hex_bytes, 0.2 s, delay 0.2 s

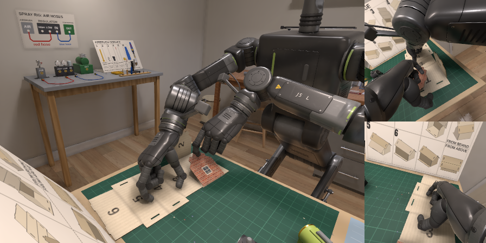R -26 330 382, 24 92 -31, -80 0 -60, 40, tips 15 9 115, 15 84 116, 6 44 74, -10 40 66, -21 39 59. L 80 296 516, -17 97 20, 76 0 65, 39, tips 15 -9 116, 15 -84 116, 6 -44 74, -9 -40 66, -21 -39 59. Base. Camera 339, 1 38 93, 100 -3 0

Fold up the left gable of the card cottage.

80080080080080080095D800800800800800800800800800800800800800800800802801862800800800969800800800800800800800800800800800800800800800800800800
